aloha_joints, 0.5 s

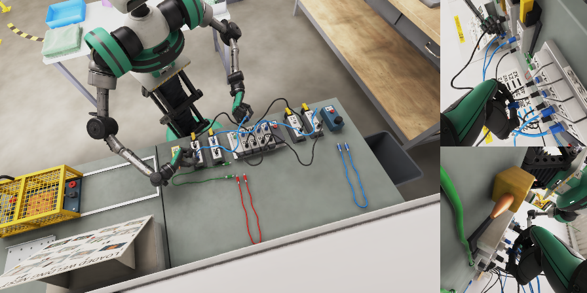R joints 29 47 -39 69 -43 82 -8, 472 -189 90, 56 80 -22, -82 57 -1, 1, tips 20 35 106, 19 57 108, 7 45 63, -10 43 56, -22 41 51. L joints 19 43 -41 112 21 -21 -54, 539 94 146, 94 4 -35, -4 100 -1, 2, tips 16 -35 106, 18 -58 109, 6 -45 63, -11 -43 56, -22 -42 51. Torso joints 335. Base. Camera 900 -344 992, -38 26 -89, 69 71 -9
[0.336, 0.757, -0.716, 1.958, 0.365, -0.368, -0.941, 0.02, 0.016, -0.035, 0.106, 0.018, -0.058, 0.109, 0.006, -0.045, 0.063, -0.011, -0.043, 0.056, -0.022, -0.042, 0.051, 0.509, 0.817, -0.680, 1.199, -0.758, 1.431, -0.143, 0.01, 0.020, 0.035, 0.106, 0.019, 0.057, 0.108, 0.007, 0.045, 0.063, -0.010, 0.043, 0.056, -0.022, 0.041, 0.051, 0.335, 0.000, 0.000, 0.000]

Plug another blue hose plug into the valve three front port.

[0.334, 0.758, -0.715, 1.960, 0.364, -0.368, -0.941, 0.00, 0.018, -0.041, 0.103, 0.019, -0.049, 0.105, 0.007, -0.045, 0.063, -0.011, -0.044, 0.055, -0.022, -0.042, 0.051, 0.505, 0.819, -0.679, 1.204, -0.757, 1.429, -0.142, 0.00, 0.022, 0.050, 0.098, 0.022, 0.042, 0.097, 0.007, 0.045, 0.063, -0.010, 0.043, 0.055, -0.021, 0.041, 0.052, 0.334, 0.000, 0.000, 0.000]
